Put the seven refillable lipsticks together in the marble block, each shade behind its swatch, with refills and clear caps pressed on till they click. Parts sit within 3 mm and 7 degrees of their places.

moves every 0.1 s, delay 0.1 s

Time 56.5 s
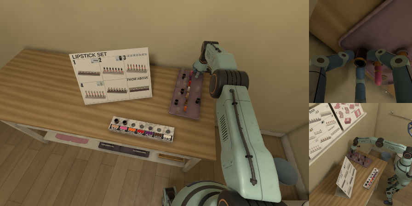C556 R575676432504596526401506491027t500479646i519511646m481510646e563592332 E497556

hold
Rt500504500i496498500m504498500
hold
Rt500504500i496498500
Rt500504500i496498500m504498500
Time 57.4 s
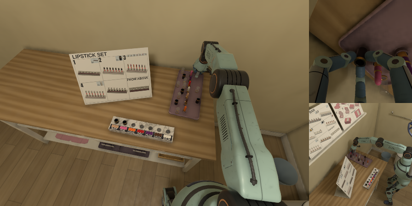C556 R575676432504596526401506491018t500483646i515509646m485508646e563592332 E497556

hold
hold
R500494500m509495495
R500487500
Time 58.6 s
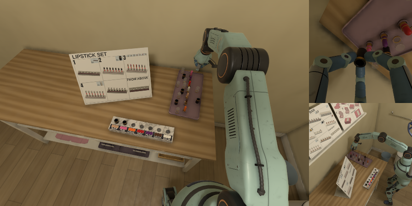C556 R570656425504596526400505496017t500483646i514508646m486508646e560568328 E497556

R473500466499507500500
R473500465499507500500
R473500466499507500500
R473501466499507500500
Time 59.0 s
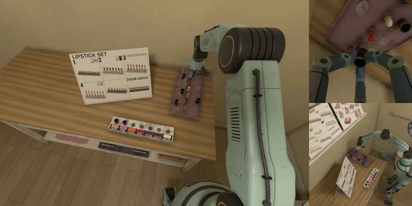C556 R558655410507596525400506507017t500483646i514508646m486508646e554551321 E497556

R473501466498507500500
R473499466498507501500
R473499466499507501500
R473500466499507500500
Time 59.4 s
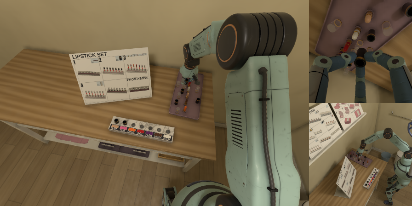C556 R546655395509597523402505518017t500483646i514508646m486508646e547541314 E497556

R473500465498507500500
R473500466499507500500
R473500466499507500500
R473501465499507501500
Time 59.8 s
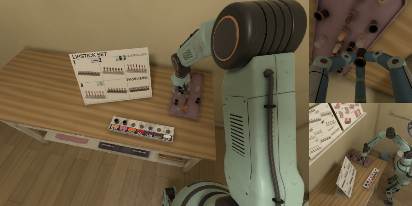C556 R534655379512597522404505528017t500483646i514508646m486508646e541533307 E497556

R474501465499507501500
R473500467499507500500
R471500469498507500500
R469500471498507500500m508494496
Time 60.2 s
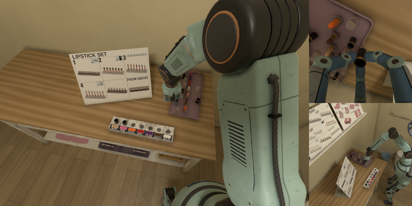C556 R522655365514597520408505538016t500483646i514508646m486508646e534528301 E497556

R465501474499508501500
R461501478499508501500
R461501480499508500500
R461501480499508500500
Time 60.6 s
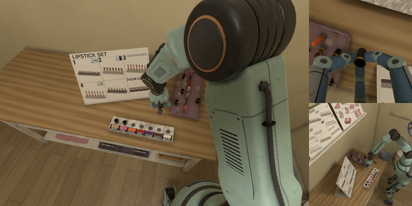C556 R507656354515597517413505549017t500483646i514508645m486507646e527527296 E497556

R462501479499508501500
R462502479499507501500i492494496
R461501480499507501500
R461500480499508501500
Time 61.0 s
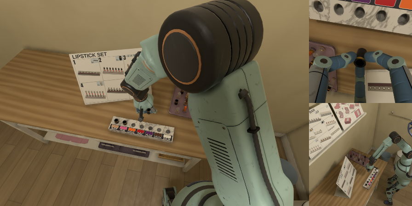C556 R490656345517598514419506558017t500483646i514508646m486507646e517529293 E497556

R461501480499508500500
R463503481499507500500
R472510486499505501500
R483517492499503501500
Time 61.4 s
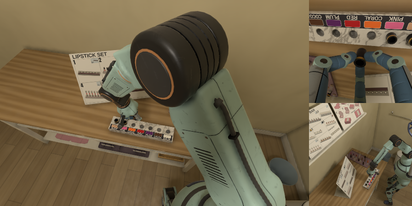C556 R474657336518598511426506567017t500483646i514508646m486507646e508532290 E497556

R492521497
R498520499500501501500
R501515500
R501509500
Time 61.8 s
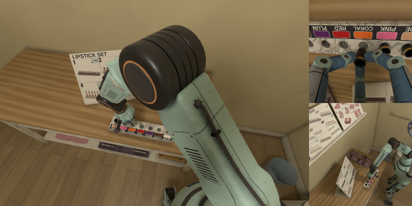C556 R471666335518598510428506569017t500483646i514508646m486507646e503537292 E497556

Rt500508496i492494496m509496496
hold
hold
R500501500500500501500
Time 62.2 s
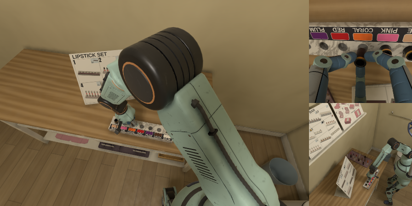C556 R471667335518598510428506569016t500484645i514508646m486508646e502539293 E497556

R500504500499500503500
R500505500498500503500
R500505500
R500505500
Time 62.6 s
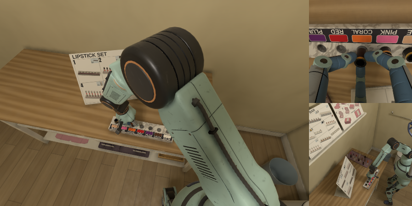C556 R471669335515599508428505569016t500484645i514508646m486508646e503539294 E497556

R500505500
R500504500
R500505500
R500505500
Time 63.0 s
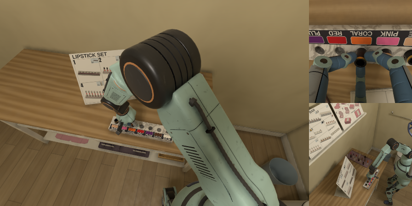C556 R471671335515599508428505569016t500484645i514508646m486508646e502540295 E497556

R500505500
R500504500t500507497i491495495m508494496
R500504500
R500504500
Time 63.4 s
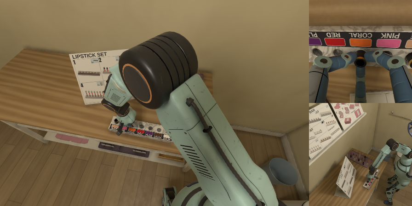C556 R471673335515599508428505569016t500484645i514508646m486508646e502542295 E497556

hold
hold
hold
Rt500504499i496497498m505497498
Rt500499500i499500500m501500500
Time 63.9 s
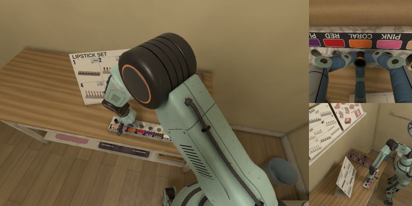C556 R471674335515599508428505569016t500484646i514508646m486508646e501542296 E497556

Rt500498500i502501500m498501500
hold
hold
hold
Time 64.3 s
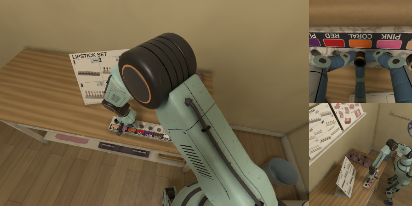C556 R471674335515599508428505569020t500482646i515509646m484508646e501542296 E497556

hold
R500499500
R500497500
R500494499i501500500m499501500
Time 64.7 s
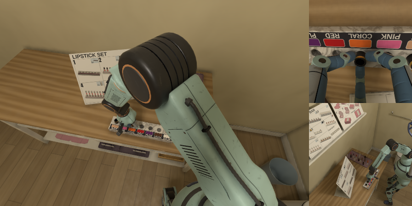C556 R471673335515599508428505569021t500482646i516509646m484509646e501542296 E497556

R501490499t500499500i501501500
R501485500t500498501i502501501
R500484501
R500486500
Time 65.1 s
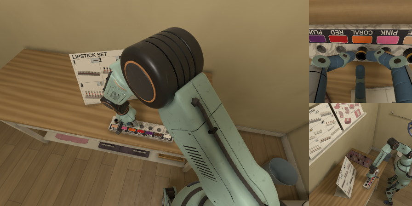C556 R471668334514599508428505569023t500480646i517510646m483509646e503539294 E497556

R500490500
R500495500
hold
hold
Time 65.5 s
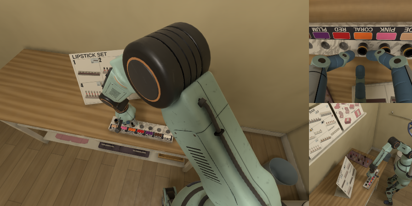C556 R471665334515599508428505569024t500480647i518510647m483510646e504537293 E497556

R502495503
R505489505
R508484508
R513483511500499500500
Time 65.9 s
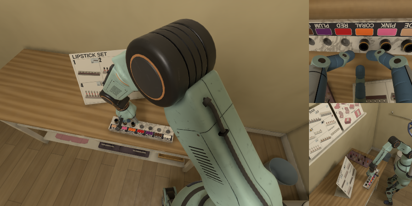C556 R472662336514599508428505569024t500480647i518510647m483510646e506535292 E497556

R522486514500497500500
R531492517500494500500
R536496519501493500500
R539498520501493500500
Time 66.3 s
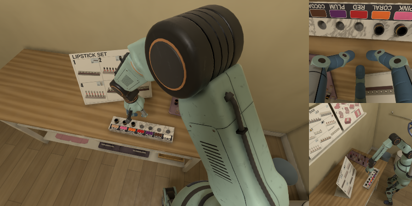C556 R483657343513599509424504564024t500480647i518510647m483510646e513531293 E497556

R540499520501492501500
R540499519500492501500
R540498519500493500500
R540498519501493500500
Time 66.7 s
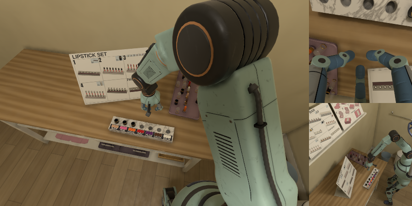C556 R500656351511599511417503555024t500480647i518510647m483510646e523528296 E497556

R539499519501493500500
R538499520501492500500
R535499526501492500500
R531499530501493500500
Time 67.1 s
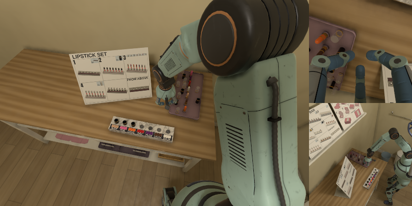C556 R517655360509599513411502545024t500480647i518510647m483510646e532527299 E497556

R527500533501493500500
R524501535501492500500
R524501536501492500500
R525500537501493501500
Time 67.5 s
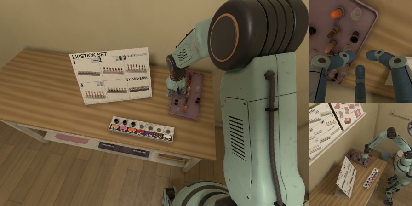C556 R529656375506599515406501534024t500480647i518510647m483510646e538531305 E497556

R524500537501493501500
R524500537501492500500
R524500537501492500500
R525500537501492501500
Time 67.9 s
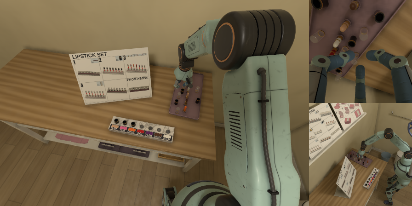C556 R540655391504599516403500523024t500480647i518510647m483510646e544539312 E497556

R524500537502493501500
R523500538502493500500
R517501540501494500500
R511502541
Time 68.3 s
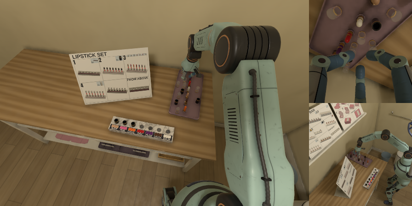C556 R550655408501598517401499512024t500480647i518510647m483510646e550550320 E497556

R505503542501499500500
R501505540
R500512528
R500517514
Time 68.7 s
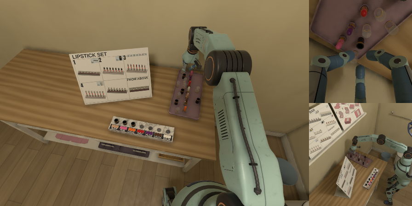C556 R552657425500599517401498510024t500480647i518510647m483510646e552571329 E497556

R500517506
R499514502
R499508501
R500503501
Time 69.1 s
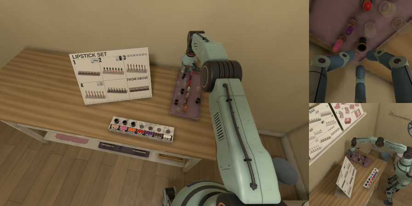C556 R552664427500598518401498510024t500480647i518510647m483510646e552582332 E497556

hold
hold
R500503500
R500507500
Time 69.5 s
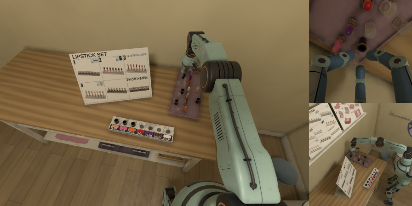C556 R552665428500598518401498510024t500480647i518510647m483510646e552583332 E497556

R500511500
R500513500
R499515500
R499515500
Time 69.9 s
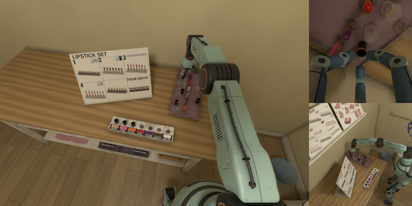C556 R552670427500598518401498511024t500480647i518510647m483510646e552585332 E497556

R499513500
R500511500
R500508500
R500504500
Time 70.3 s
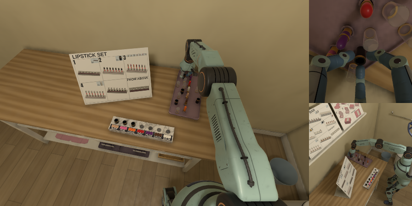C556 R551675427500598518401498510024t500480647i518510647m483510646e552589332 E497556

hold
R500501500
hold
hold
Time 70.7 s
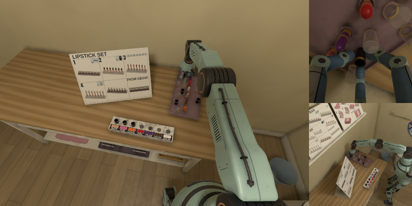C556 R551676427500598518401498510024t500480647i518510647m483510646e552590333 E497556

Rt500505500i496497500m504498501
hold
Rt500505500i495497500m504498500
Rt500501499i498499499m502499499
R500500500t500504498i494497497m506497497
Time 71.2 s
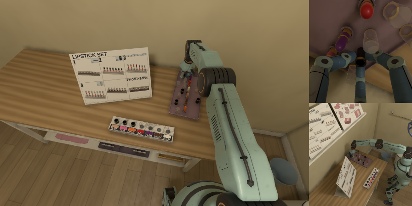C556 R551676428500598518401498511019t500483647i515509647m485509647e552590333 E497556

Rt500508496i490495494m510494494
Rt500510496i489494494m512493494
Rt500509496
hold
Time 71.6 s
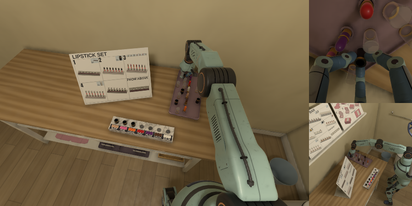C556 R551676427500598518401498511017t500484646i514508646m486508646e552590333 E497556

hold
R500494500i490493494
R500487500
R500478500
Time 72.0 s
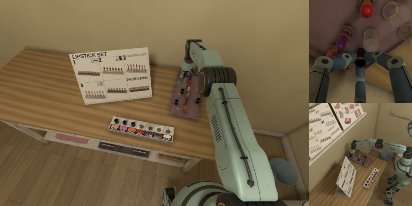C556 R551674427500598518401498511016t500484646i514508646m486508646e552589332 E497556

R500473499
R500467498
R498466494
R493474484499502500500
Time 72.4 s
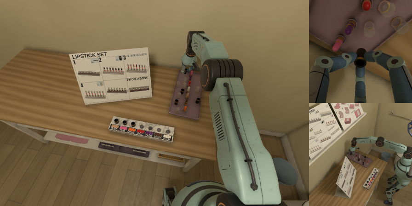C556 R551662427500598518401498511016t500484646i514508646m486508646e552580331 E497556

R487485474499505500500
R484493466499506500500
R482498461499507500500
R481499459498507500500
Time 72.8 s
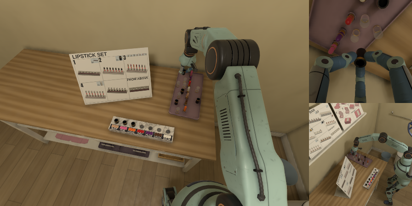C556 R546656415502598518402498518016t500484646i514508646m486508646e549561325 E497556

R481500459498506500500
R481500459498507500500
R480500459498507501500
R480500459499507500500
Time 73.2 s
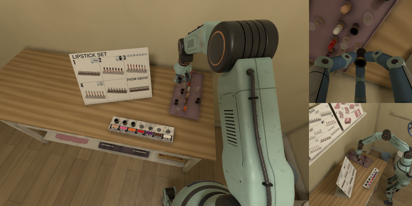C556 R537656397503599516404498528016t500484646i514508646m486508646e544545317 E497556

R480500459499507500500
R480500459498506500500
R481500460498506500500
R480499459498507500500
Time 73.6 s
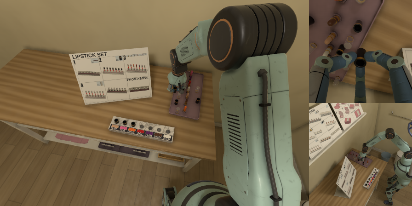C556 R529656379505599515407499537016t500484646i514508646m486508646e540535309 E497556

R480499460498507500500
R478500462499507501500
R475501464499507501500i491494495
R471501468498507500500
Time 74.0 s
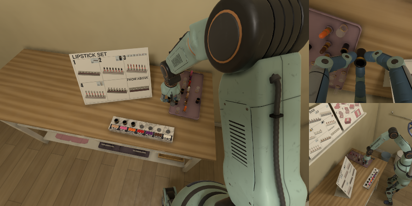C556 R519656362505599513412498547016t500484646i514508646m486508646e535528301 E497556

R466501471498507500500
R465501473499507500500
R465502472499507500500
R465501473498507501500
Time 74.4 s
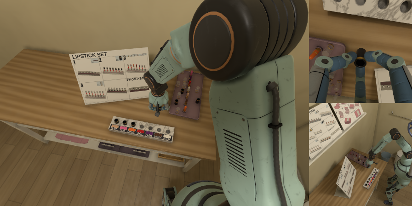C556 R505656349507599511418500557016t500484646i514508646m486508646e528526295 E497556

R464501473498507501500
R465501473499507501500
R466503474499507500500
R474510480499505500500
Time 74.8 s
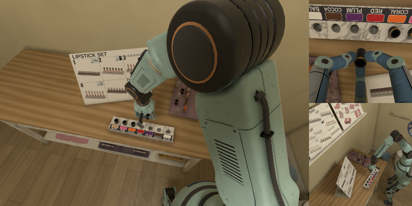C556 R489657337508599509424500565016t500484646i514508646m486508646e520526291 E497556

R484518488499503501500
R493521495
R498520499
R499515500
